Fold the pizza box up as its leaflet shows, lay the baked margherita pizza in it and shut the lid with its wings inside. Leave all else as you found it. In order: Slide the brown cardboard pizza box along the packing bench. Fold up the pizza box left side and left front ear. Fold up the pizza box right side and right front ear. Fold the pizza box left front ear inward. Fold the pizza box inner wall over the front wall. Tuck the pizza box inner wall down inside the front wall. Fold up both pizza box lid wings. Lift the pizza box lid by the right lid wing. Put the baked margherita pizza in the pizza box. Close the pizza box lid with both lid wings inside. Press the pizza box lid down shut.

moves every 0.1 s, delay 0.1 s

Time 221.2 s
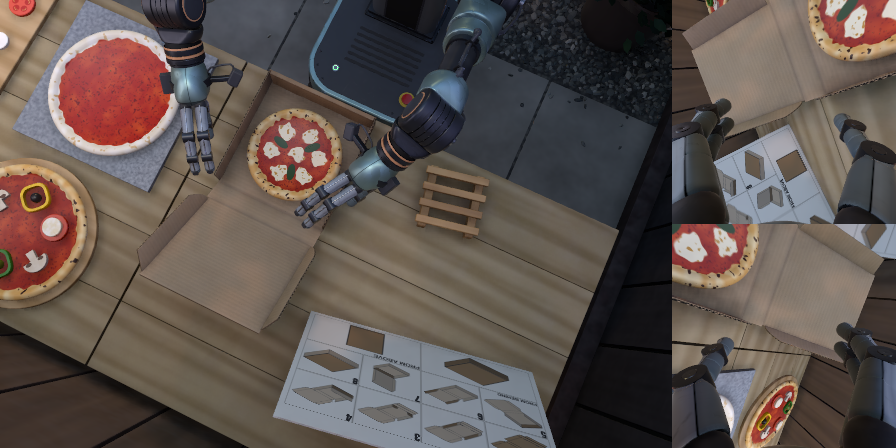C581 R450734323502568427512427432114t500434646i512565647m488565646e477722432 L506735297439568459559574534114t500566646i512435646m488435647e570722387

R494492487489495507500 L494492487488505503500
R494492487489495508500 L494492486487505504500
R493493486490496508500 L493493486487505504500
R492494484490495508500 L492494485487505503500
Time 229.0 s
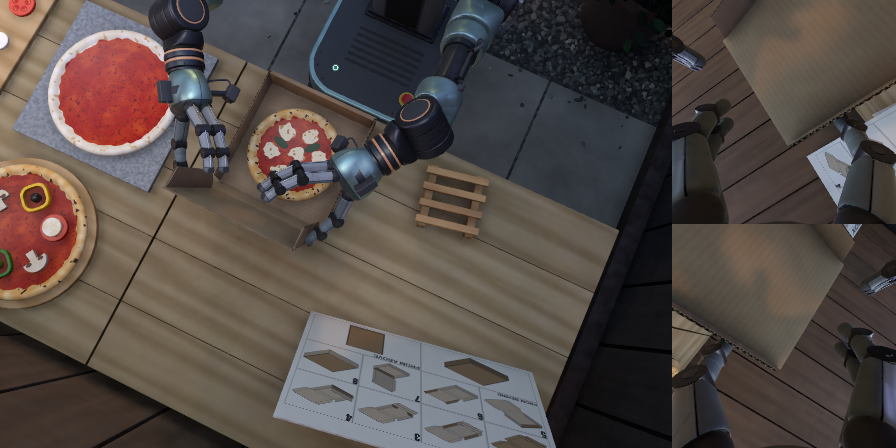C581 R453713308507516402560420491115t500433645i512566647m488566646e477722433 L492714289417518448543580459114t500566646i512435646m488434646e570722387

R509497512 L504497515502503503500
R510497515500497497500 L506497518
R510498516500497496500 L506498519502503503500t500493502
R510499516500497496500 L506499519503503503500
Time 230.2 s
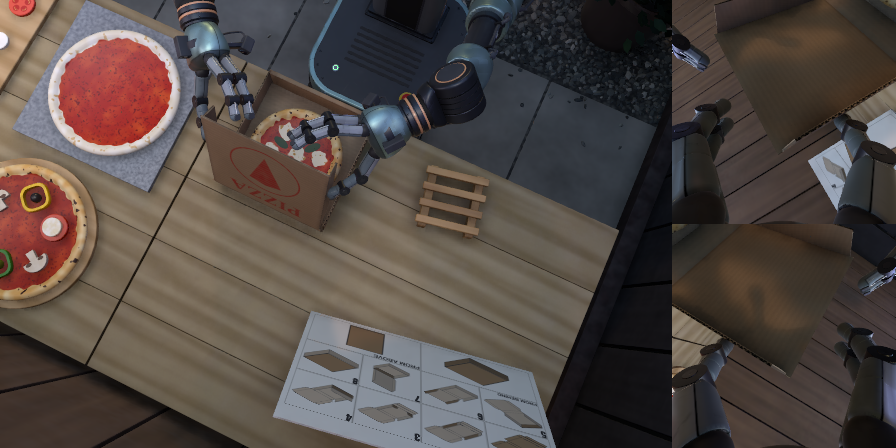C581 R461713327517518403558419495115t500433645i512566647m488566646e480728449 L502714307412519457538582457115t500566645i512435646m488434646e581728400

R509507513501494498500 L504506516502506501500
R509507512501494498500 L504506515502506501500
R509507512501494498500 L504507514502506500500t500493502
R508507511500494498500 L503507513502506500500
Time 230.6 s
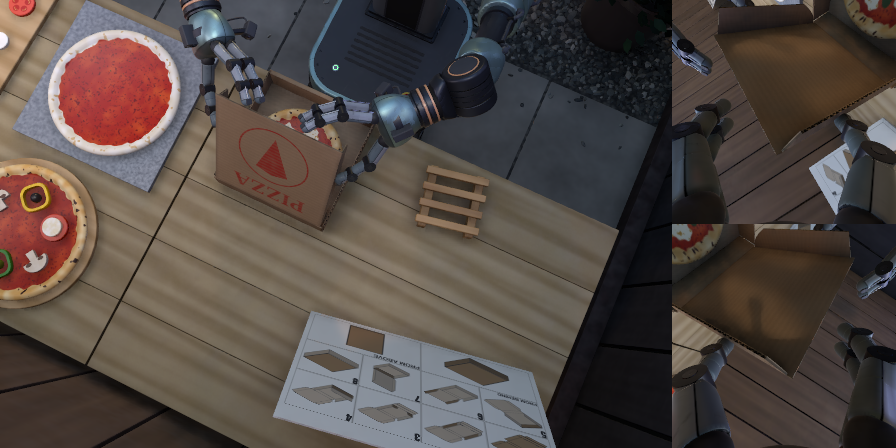C581 R464716334524521405559419497115t500434646i512566647m488566646e479729454 L505716314409521464537581455115t500566645i512435646m488434646e587729402

R506504506500496498500 L501504509
hold
R504500499 Lt500493502
Rt500506502
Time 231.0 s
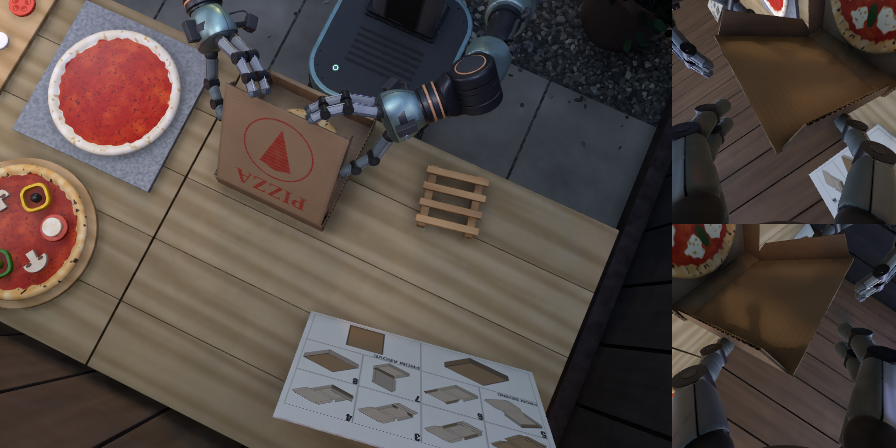C581 R466718338529522407560420499115t500434646i512566647m488566646e477729457 L507719317408523468536581454115t500567645i512435646m488434646e589729403

R504500500499498498500
R505502502500497498500 L499502504502503502500
R505504504501496498500 L500504507502505501500
R507507507501494499500t500507502 L501507510502506499500
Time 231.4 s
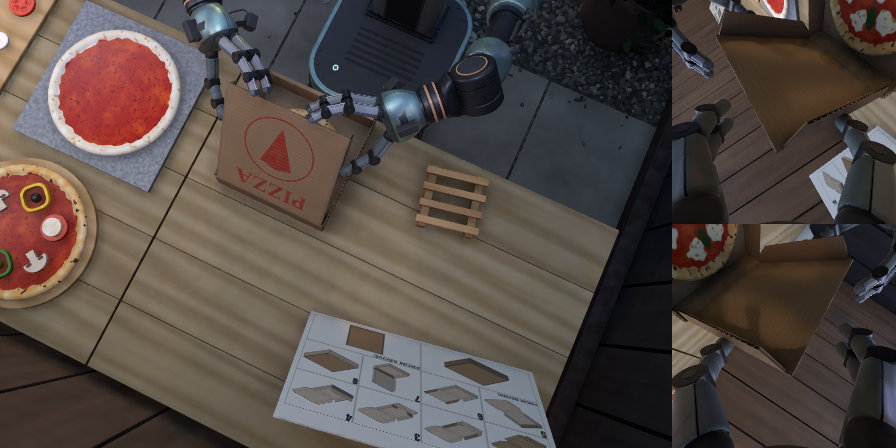C581 R466718339530523407560420500116t500433646i512566647m488566646e477729457 L507719318408524470536581454115t500567645i512435646m488434646e590729403

R508510509502493499500 L502509512502506499500
R508511510502493499500 L502511512502507499500
R508511509502493500500t500508502 L502511512501508498500t500492502
R508512508502492500500 L501511511501508498500
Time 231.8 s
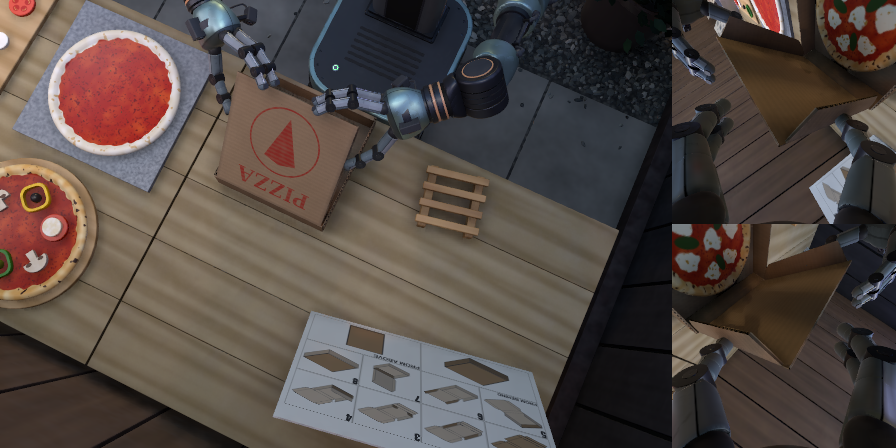C581 R468723343537527411562421502116t500432645i512566647m488566646e475729460 L509723322407529478536580451116t500567645i512435646m488434646e593729403

R508513508503492500500 L501512511501507498500
R508513507503493500500 L501513511501507498500
R508513507503493501500 L500514510501508497500
R507513506503493501500t500509502 L500513509501507497500t500491502
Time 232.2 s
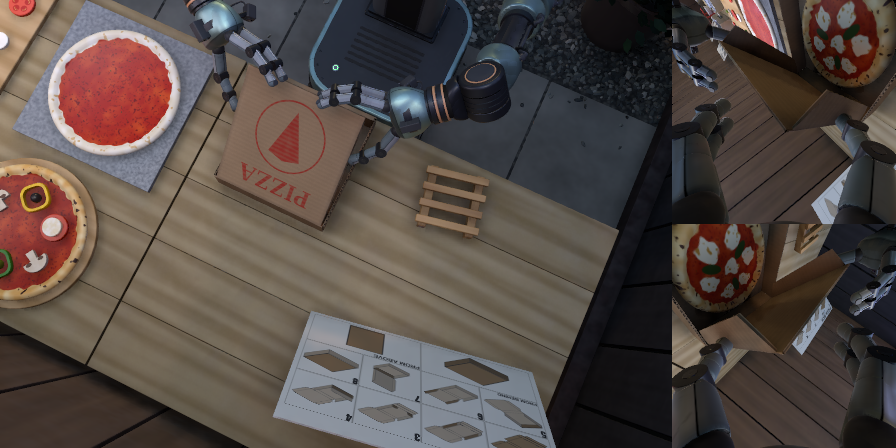C581 R470728347544533417564424503116t500432645i512566647m488566646e473729461 L511729326407534487536577448116t500567645i512435646m488434646e596729402

R506513505503493501500 L499512508502507497500
R506512504503494500500 L499511507502506498500
R506510503502494500500 L499510506501505498500
R505506502501496499500 L498506505501504499500
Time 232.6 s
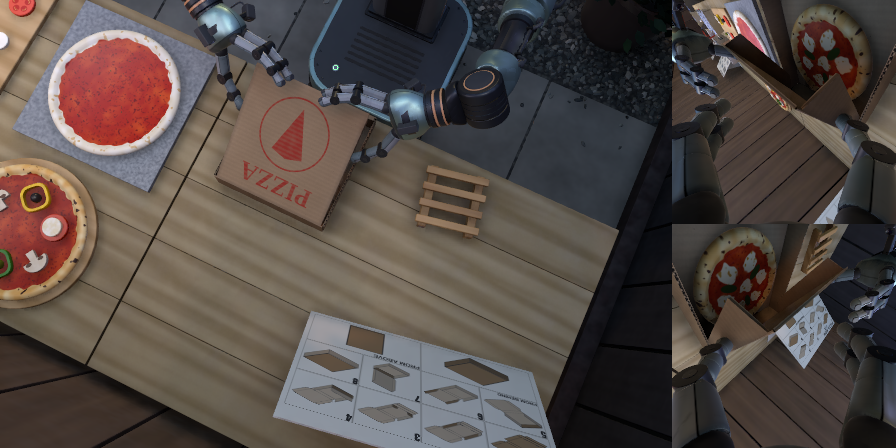C581 R471733349548539422567426504116t500433645i512566647m488566646e472729461 L512734328409540493537575446116t500568645i512435646m488434646e596729401

Rt500509502 Lt500490502
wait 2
Rt500510502 Li500512501m500511501
Lt500490503i500519503m500519503
Li500519502m500519502
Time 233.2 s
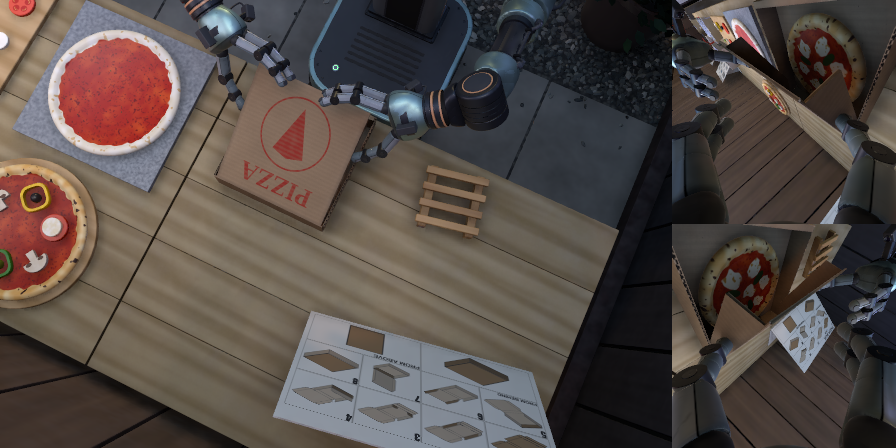C581 R471735350550541423568427505116t500433645i512566647m488566646e472729461 L512735328410542496538574445113t500567645i512437647m488437647e595729401

Li500519501m500519501
Li500518500m500518500
Li500516500m500516500
Lt500490502i500514499m500514499
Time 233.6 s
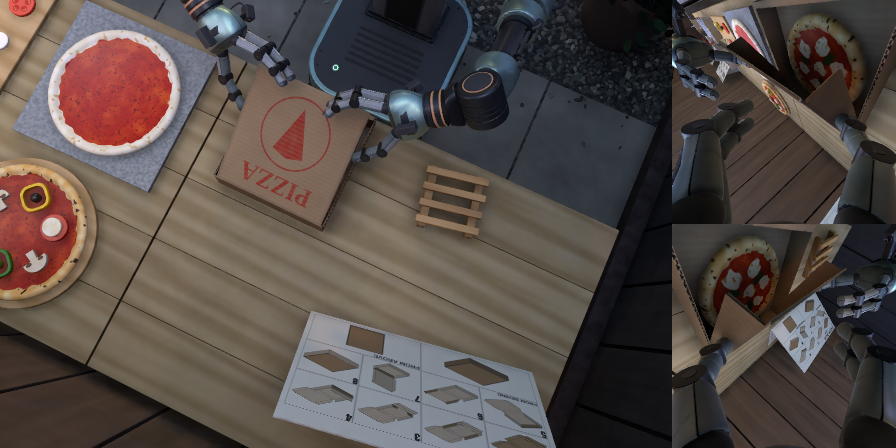C581 R471735350550541423568427505116t500433645i512566647m488566646e472729461 L512735328410543496538574445092t500568646i512459649m488458649e595729401

Li500514499m500514499
Li500513499m500513499
Rt500511502 Li500512499m500512499
L497499502i500510499m500511499
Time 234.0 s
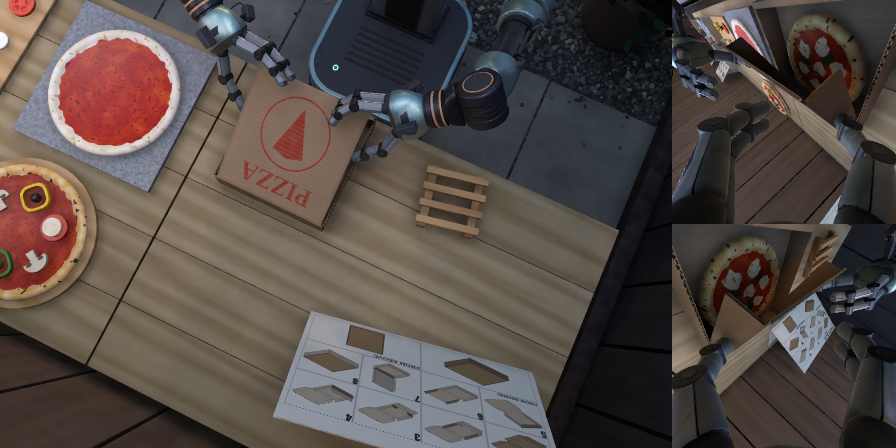C581 R471735350550541423568427505116t500433645i512566647m488566646e472729461 L512735328410543496538574445073t500567646i512477648m488476648e595729401

Lm500507499
Ri500493500m500492500
Ri500481503m500481503
Ri500481503m500481503
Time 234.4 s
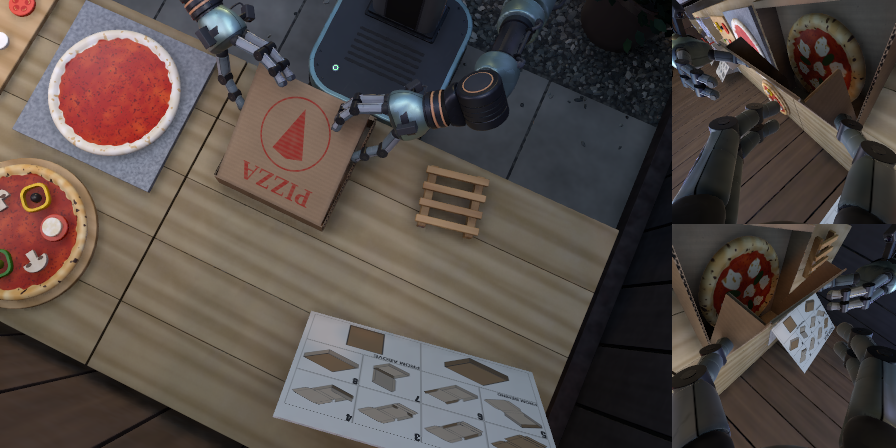C581 R471735350550541423568427505113t500433645i512564647m488564646e472729461 L512735328410543496538574445061t500566646i512488647m488488647e595729401

Ri500481501m500481501
Ri500481500m500482500
Ri500483499m500483499
Ri500485500m500486500
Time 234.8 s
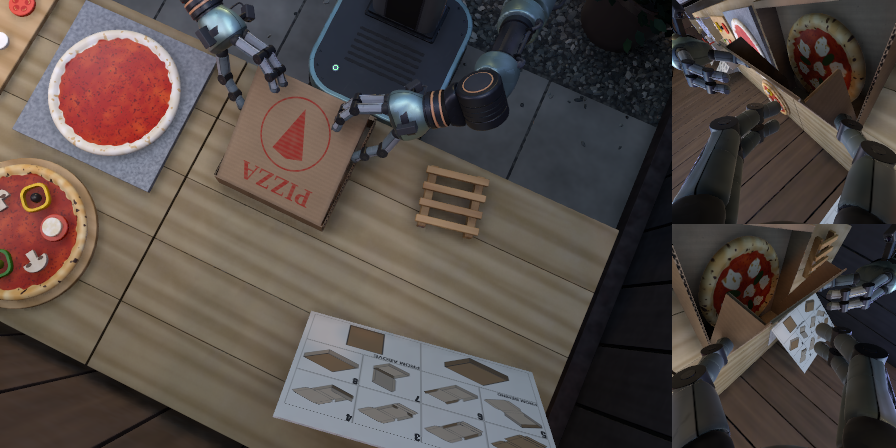C581 R471735350550541423568427505089t500434645i512540649m488540648e472729461 L512735328410543496538574445061t500566646i512489647m488488647e595729401

Ri500486499m500487499
Ri500487499m500488499
Ri500487498m500488499
Ri500489499m500488499
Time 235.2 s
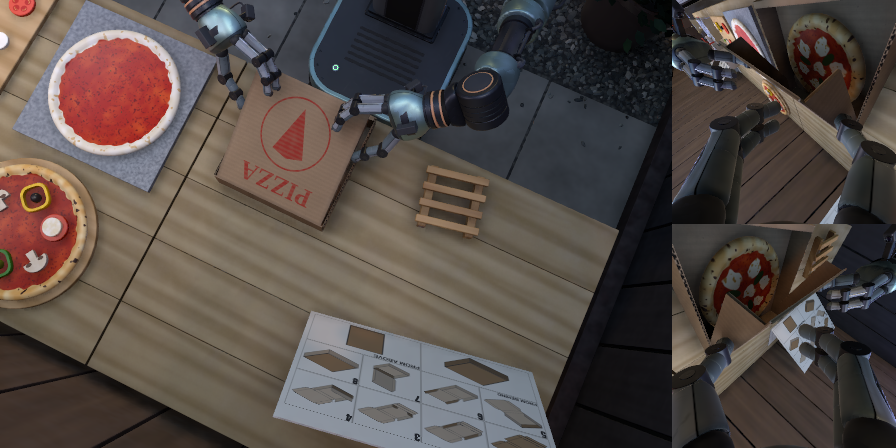C581 R471735350550541423568427505073t500434645i512524648m488525648e472729461 L512735328410543496538574445061t500566646i512489647m488488647e595729401

Ri500493499
hold
hold
R505502500500498501500 L496502504500502500500
